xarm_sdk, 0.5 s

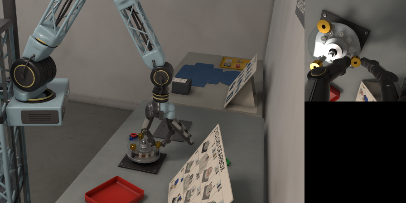R 549 -170 103, 0 0 -100, 100 -6 0, 19, tips 0 -21 177, 30 126 155, 0 21 180, -30 126 156. Camera 334 -1448 792, 13 92 -37, 99 -12 5
arm.set_servo_cartesian([548.7, -169.9, 103.4, -180.0, 0.2, 86.3])
arm.set_gripper_position(108)
arm.move_thumb(0.0, -21.4, 177.3)
arm.move_index(30.3, 126.4, 155.3)
arm.move_middle(0.0, 21.4, 180.4)
arm.move_ring(-30.3, 125.9, 155.8)

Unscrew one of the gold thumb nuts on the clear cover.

arm.set_servo_cartesian([549.9, -170.8, 102.9, -180.0, 0.2, 145.1])
arm.set_gripper_position(30)
arm.move_thumb(0.0, -16.8, 172.3)
arm.move_index(30.3, 125.9, 155.7)
arm.move_middle(0.0, 14.7, 178.5)
arm.move_ring(-30.3, 126.0, 155.7)
